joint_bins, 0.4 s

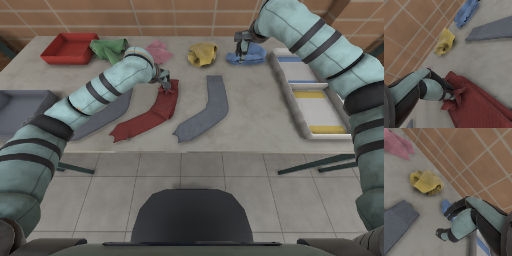R joints 82 52 -48 86 82 -94 75, 672 -187 121, 0 0 -100, 100 0 0, 31, tips 13 18 104, 18 61 105, 3 61 105. L joints 65 43 -42 102 69 -95 72, 598 110 31, 0 0 -100, -97 26 0, 0, tips 13 -35 106, 19 -44 106, 3 -43 105. Torso joints 155. Base. Head 0 49. Camera 195 0 446, 46 0 -89, 0 -100 0

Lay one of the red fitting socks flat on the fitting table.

128 128 128 128 128 128 128 97 128 128 128 128 128 128 128 128 128 130 126 128 124 128 129 126 9 125 158 139 130 106 135 128 116 132 128 128 128 128 128 128
